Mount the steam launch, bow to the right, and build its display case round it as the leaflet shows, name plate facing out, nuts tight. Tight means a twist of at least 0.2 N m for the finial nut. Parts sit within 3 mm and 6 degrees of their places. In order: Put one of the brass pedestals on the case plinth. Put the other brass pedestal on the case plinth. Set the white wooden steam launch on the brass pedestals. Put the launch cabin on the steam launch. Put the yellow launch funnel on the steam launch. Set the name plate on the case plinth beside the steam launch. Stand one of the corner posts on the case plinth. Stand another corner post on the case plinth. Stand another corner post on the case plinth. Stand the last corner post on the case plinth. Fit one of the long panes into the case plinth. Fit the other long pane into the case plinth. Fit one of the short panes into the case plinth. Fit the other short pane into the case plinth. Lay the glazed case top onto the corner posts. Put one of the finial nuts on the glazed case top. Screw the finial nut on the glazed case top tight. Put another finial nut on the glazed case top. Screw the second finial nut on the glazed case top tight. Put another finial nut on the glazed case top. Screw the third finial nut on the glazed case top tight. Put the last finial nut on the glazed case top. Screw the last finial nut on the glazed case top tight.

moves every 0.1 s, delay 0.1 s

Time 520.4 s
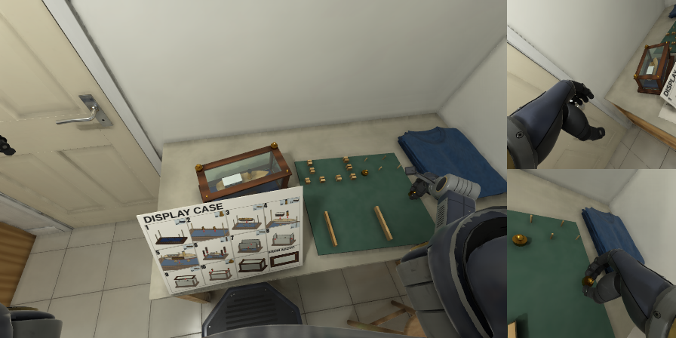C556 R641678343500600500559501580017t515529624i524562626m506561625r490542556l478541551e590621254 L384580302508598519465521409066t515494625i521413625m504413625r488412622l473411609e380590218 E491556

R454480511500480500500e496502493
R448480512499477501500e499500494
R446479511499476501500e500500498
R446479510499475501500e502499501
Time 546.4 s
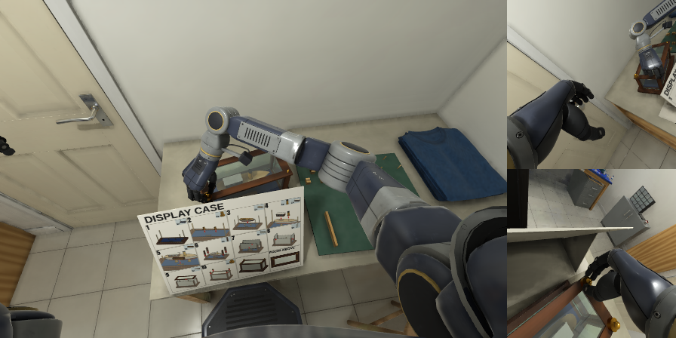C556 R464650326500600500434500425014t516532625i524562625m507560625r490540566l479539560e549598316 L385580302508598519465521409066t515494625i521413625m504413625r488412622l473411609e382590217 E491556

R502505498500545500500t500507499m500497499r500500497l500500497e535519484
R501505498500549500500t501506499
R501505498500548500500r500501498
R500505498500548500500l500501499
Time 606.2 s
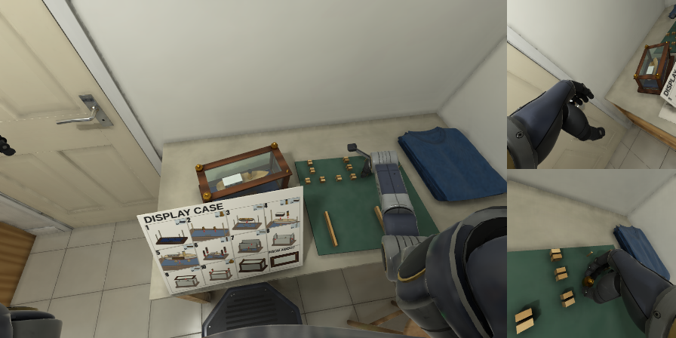C556 R611689372500600500564500577020t515527625i524562626m506562626r490540566l479539560e580623276 L385580302508598519465521409066t515494625i521413625m504413625r488412622l473411609e381590218 E491556

R500497499t501509498r500500497l501501497
R501494499r500500497l501501497
R501492499i498494498r500500497
R500490499
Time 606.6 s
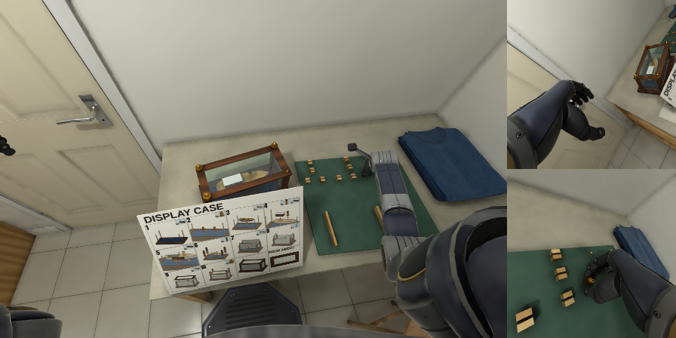C556 R611688372500600500564500577018t515529624i525562626m507562625r490540562l479540556e580623275 L385580302508598519465521409066t515494625i521413625m504413625r488412622l473411609e381590218 E491556

R500489499m500497499r500500497l500500498
R500490499l500500498
R500492499t502509498r500501497l500500498
Rl500501498
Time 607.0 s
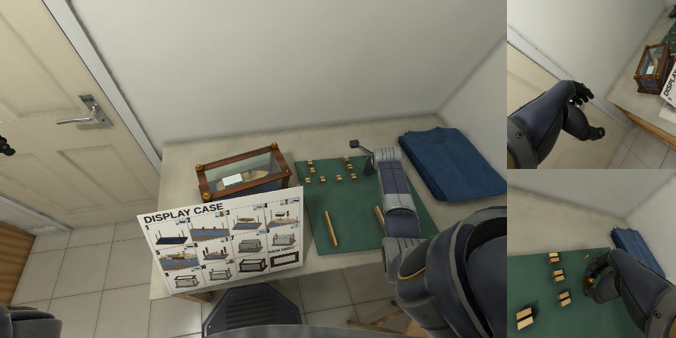C556 R611684372500600500564500577018t515529624i524562626m507562625r490540559l479540553e580623274 L385580302508598519465521409066t515494625i521413625m504413625r488412622l473411609e381590218 E491556

Ri499493498
Rr499501499
Rt501510498l500501499
R500498499r499501499
R500494499m499497499r500501499
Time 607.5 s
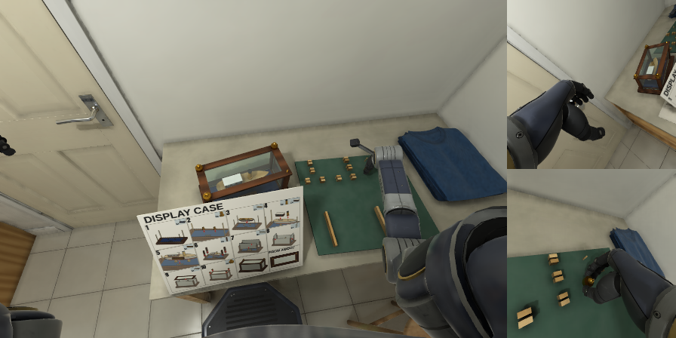C556 R611683372499600500564500577018t515529624i524561626m507562625r490542557l478542551e580623274 L385580302508598519465521409066t515494625i521413625m504413625r488412622l473411609e381590218 E491556

R498489499500498500500r500502499
R492482498500493500500t501511497
R485477495500488500500e503502490
R477475494500481501500
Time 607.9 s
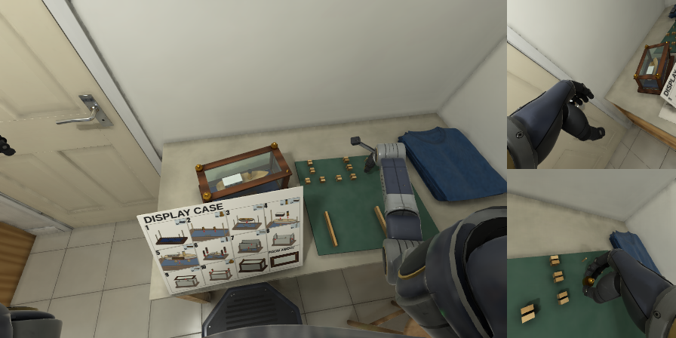C556 R609678371500600500560500580017t515529625i524562626m506562625r490543556l478542551e580624273 L385580302508598519465521409066t515494625i521413625m504413625r488412622l473411609e381590218 E491556

R470476493500476501500
R467478492499473501500
R467479492499472501500
R467480492499471501500
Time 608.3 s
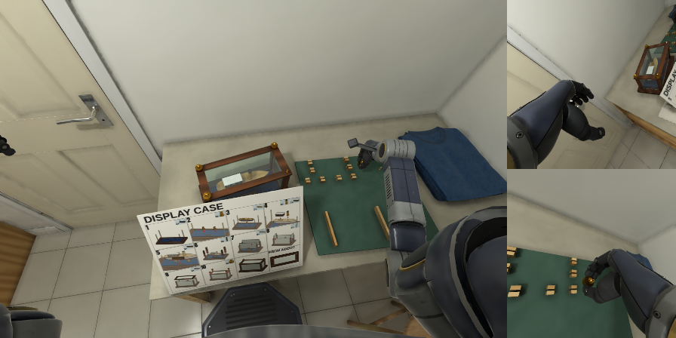C556 R599669369499600500535501594017t515530624i524562626m506562625r490543556l478542551e580625267 L385580302508598519465521409066t515494625i521413625m504413625r488412622l473411609e381590218 E491556

R467481492498471501500
R467482493498471500500e512493503
R467483493498471500500e513492506
R467484492498471501500e512492508
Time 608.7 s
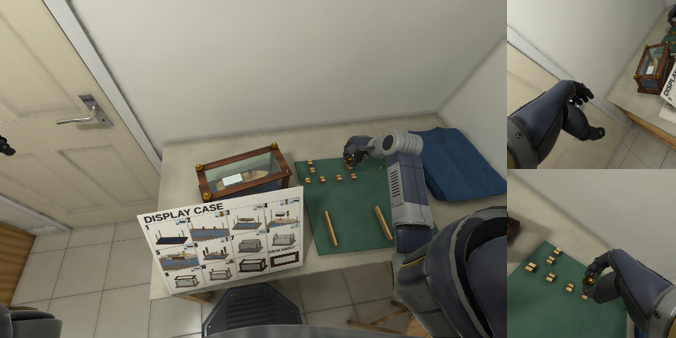C556 R582660366500600497486503599017t515530624i524562626m506562625r490543556l478542551e583624266 L385580302508598519465521409066t515494625i521413625m504413625r488412622l473411609e381590218 E491556

R466484492499471501500e511492511
R467486492499472501500e510491512
R468487492499472501500
R469488492500472501500
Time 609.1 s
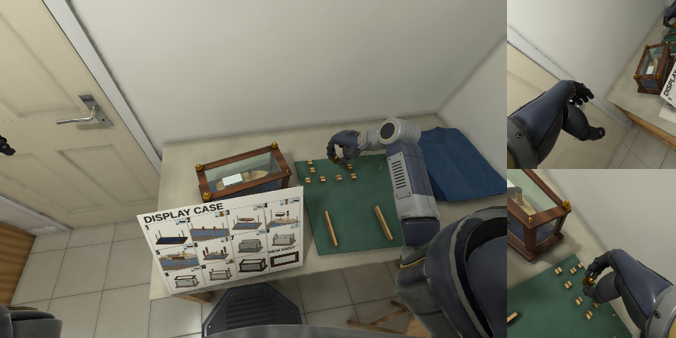C556 R567653362502600495444505583017t515530624i524562626m506562625r490543556l478542551e587620270 L385580302508598519465521409066t515494625i521413625m504413625r488412622l473411609e381590218 E491556

R470490491500472502500
R471491491500471502500
R472491491500471502500
R472491490499472503500
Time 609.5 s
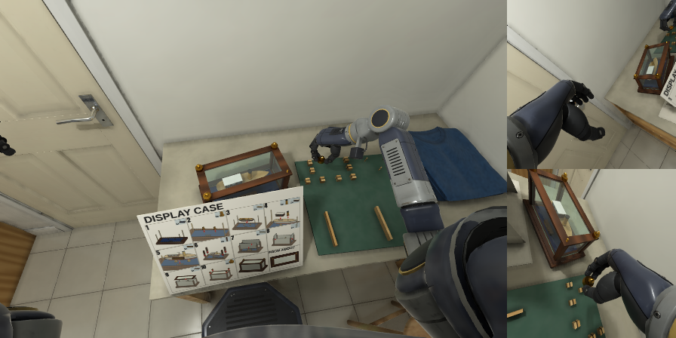C556 R553648359502600496414504551017t515530624i524562626m506562625r490543556l478542551e590617277 L385580302508598519465521409066t515494625i521413625m504413625r488412622l473411609e381590218 E491556

R472492490499472503500
R472493491500472502500
R472494491500472501500e497486526
R473496491499473501500
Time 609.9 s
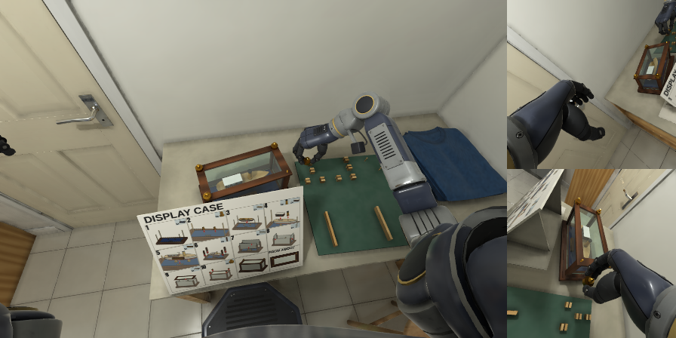C556 R540645355500600496400501509017t515530624i524562626m506562625r490543556l478542551e589612287 L385580302508598519465521409066t515494625i521413625m504413625r488412622l473411609e381590218 E491556

R474498492499475501500
R479502493499481501500
R486506495500487500500t501510497i499492497
R493507497500493500500
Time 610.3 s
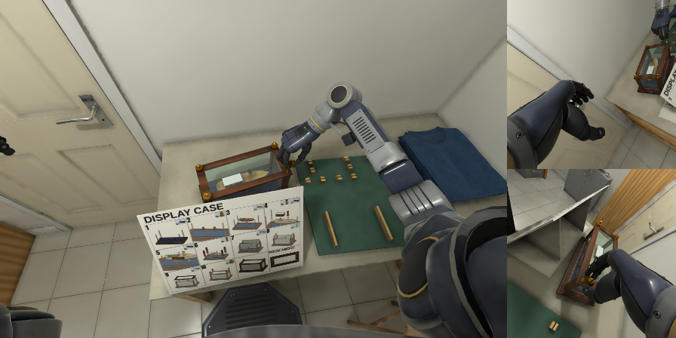C556 R530644352501600496403500475017t515530624i524562626m506562625r490543556l478542551e585607297 L385580302508598519465521409066t515494625i521413625m504413625r488412622l473411609e381590218 E491556

R498506498500497500500
hold
R501501499
hold
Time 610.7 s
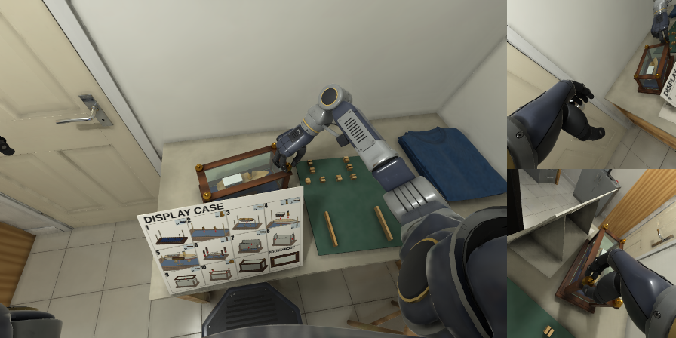C556 R527647351502600495406500465016t515530624i524560625m506562625r490543556l478542551e583607299 L385580302508598519465521409066t515494625i521413625m504413625r488412622l473411609e381590218 E491556

hold
hold
R501500498501500501500
R501501498
R502502498501500501500
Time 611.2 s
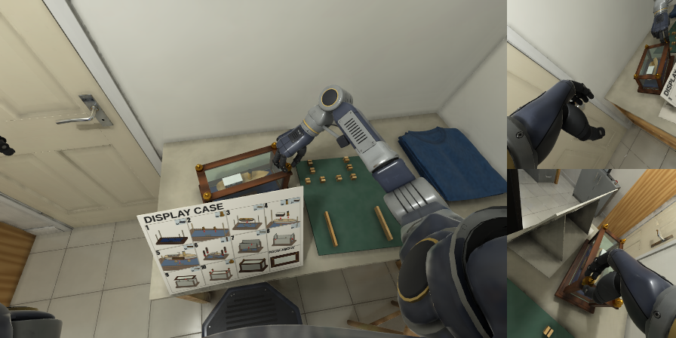C556 R527647351501600496406500465016t515530624i524560625m506562625r490543556l478542551e583607298 L385580302508598519465521409066t515494625i521413625m504413625r488412622l473411609e381590218 E491556

R502503498501500501500
R501503497501500501500
R501502498
R501502499
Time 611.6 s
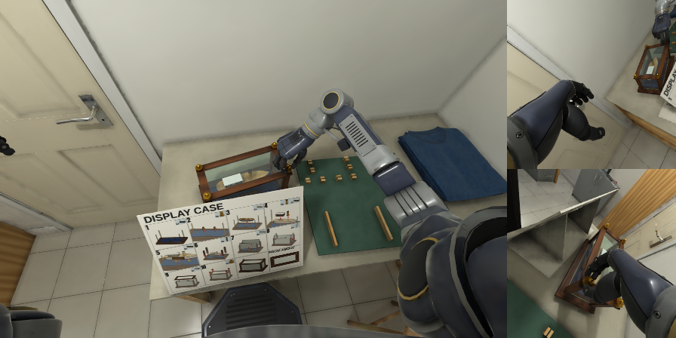C556 R527649350500600497406499465016t515530624i524560625m506562625r490543556l478542551e584608297 L385580302508598519465521409066t515494625i521413625m504413625r488412622l473411609e381590218 E491556

R501503499
R500503499
R500503499
R501503499
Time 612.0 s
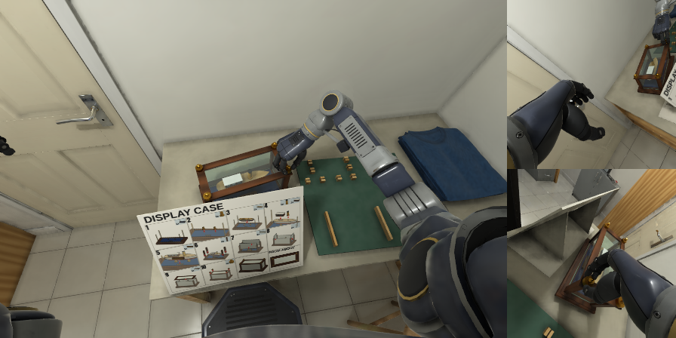C556 R527650350500600498406499465016t515530624i524560625m506562625r490543556l478542551e583609296 L385580302508598519465521409066t515494625i521413625m504413625r488412622l473411609e381590218 E491556

R501502499
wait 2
R500500499t501505499i499496499m500498499
Rt500501500i500500501m500499500
Rt500499500i500502500m500502500
R501500499t500498500i500503500m500503500
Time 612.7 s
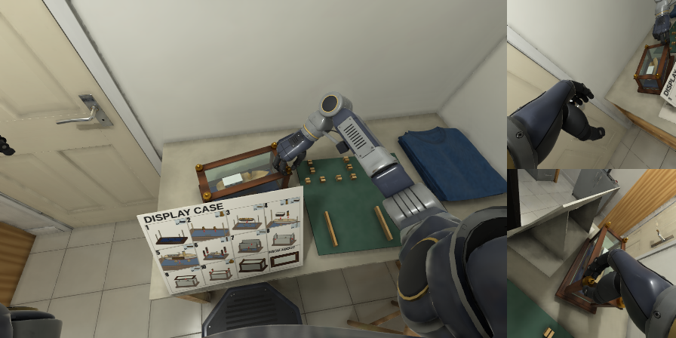C556 R527651350500600498406499465018t515528624i525561626m505562625r490543556l478542551e583609296 L385580302508598519465521409066t515494625i521413625m504413625r488412622l473411609e381590218 E491556

Rt500497500i500504499m500505500
Rt500494500i500508500m500506501r500499502l500499501
Rt500496500r500498505l501497503
Ri499505500m501503500r500499504l500499504
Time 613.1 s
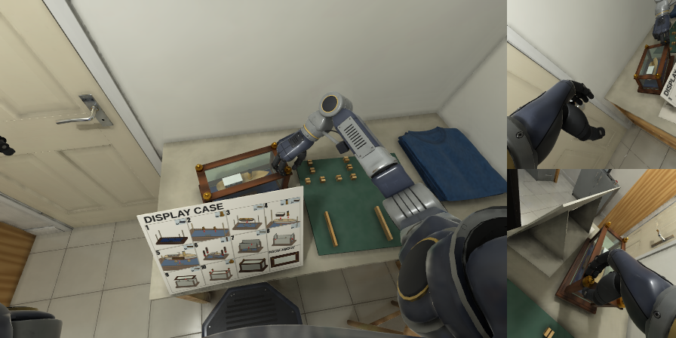C556 R527651350500600497406499465029t514524624i525568625m506568625r490543557l478541551e583609296 L385580302508598519465521409066t515494625i521413625m504413625r488412622l473411609e381590218 E491556

Rr500498506l500499503
Rr500499505l500499505
R501498499m500501500r500499504
R501496499r500500502l501500503
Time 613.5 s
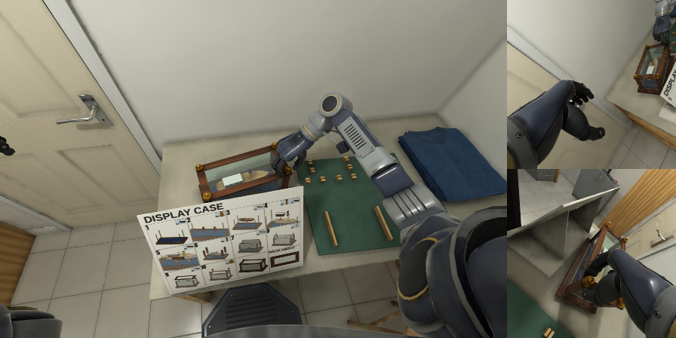C556 R527651350500600497406499465033t514523624i524571625m506570625r490540564l478539557e583609296 L385580302508598519465521409066t515494625i521413625m504413625r488412622l473411609e381590218 E491556

R501493499t501503500i500499500m500499500r500500501
R501491499t501509498i500496499m500496499r500500499l501500500
R501493499501490501500t500501500i500499500m500499500r500500501l500500501
R502497499503471500500t500504499i500498500m500498500r500499500l500500501e494481523
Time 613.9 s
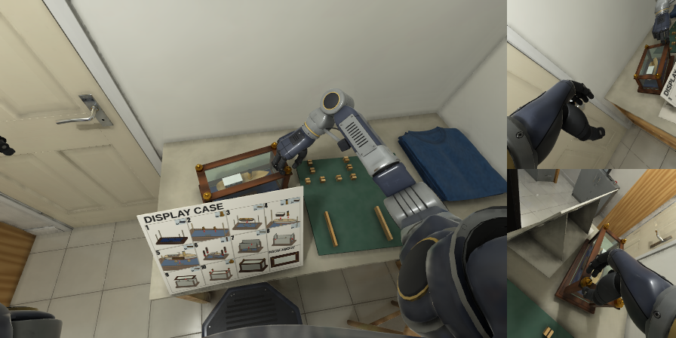C556 R527648350499600498407499463026t515528624i524569625m506568625r490540565l479539559e584609296 L385580302508598519465521409066t515494625i521413625m504413625r488412622l473411609e381590218 E491556

R502500499502469500500t500500501m500498501r500500501
R501502499501484500500t500502500i500490500m500494500
R501505499500497500500t500502500
R501507499500503500500t500503500i500495500m500495500
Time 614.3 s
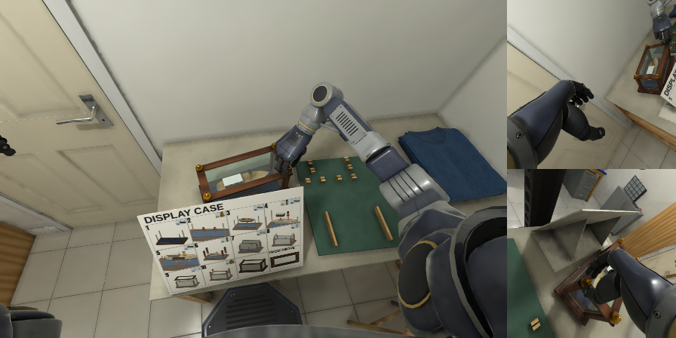C556 R528649350500600500424500435020t515529624i524563625m506564625r490540566l479539560e581603303 L385580302508598519465521409066t515494625i521413625m504413625r488412622l473411609e381590217 E491556

R501507498500516500500i500498500m500496500
R501504498500535500500t500499500m500499500
R501502499500548500500t501506498i499496499m500497498r500500499l500500499e513528458
R501500499500552500500t502514496i499494498m499493497r500500497l500500497
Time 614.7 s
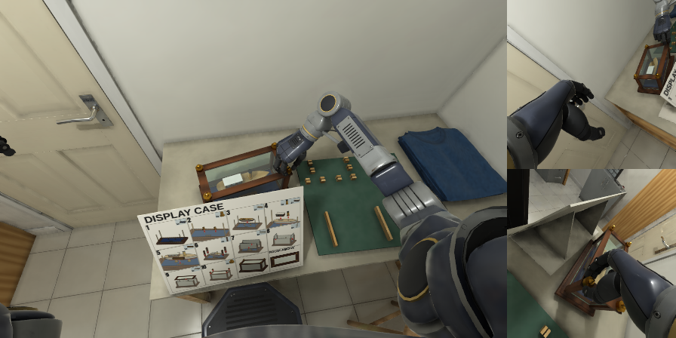C556 R527651350500600500406500467019t515528624i524560625m507564626r490540566l479539560e583609297 L385580302508598519465521409066t515494625i521413625m504413625r488412622l473411609e381590217 E491556

R500499498500553500500t502517495i498493497m499491496l501500497
R500499499500553500500r500500497
R499499499500552500500i499492498m500490496r500500497l501501498
R499499499501552500500l500500498
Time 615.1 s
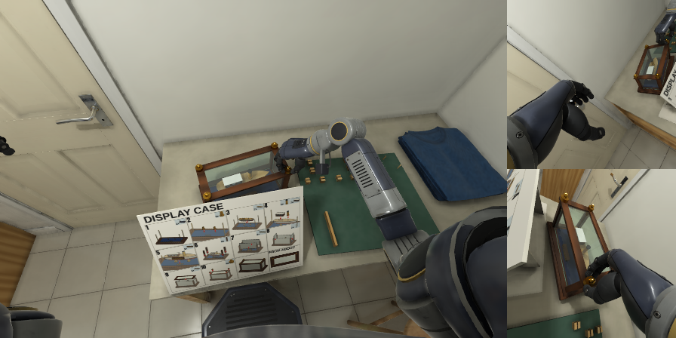C556 R527651350500600500411500546016t515531624i523560625m506563625r490540562l479539557e582622276 L385580302508598519465521409066t515494625i521413625m504413625r488412622l473411609e381590218 E491556

R499499499500552500500r500500497l500500498
R500499499500552500500l500500498
R500500500500552500500r500501497l500501498
R500500500500551499500e491500508
